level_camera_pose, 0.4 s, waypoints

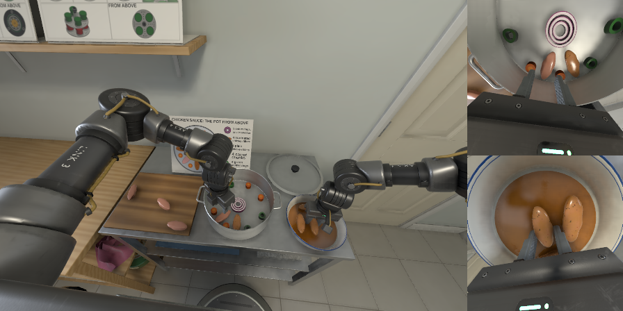R 328 644 272, 0 100 0, -99 0 16, 34. L -50 570 302, 0 100 1, 70 1 -71, 40. Base. Camera 663, 0 70 72, 100 0 0
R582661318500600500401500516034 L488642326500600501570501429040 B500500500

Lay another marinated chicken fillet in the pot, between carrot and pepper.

R581656319500600500401500517024 L467633330500600500584500445048
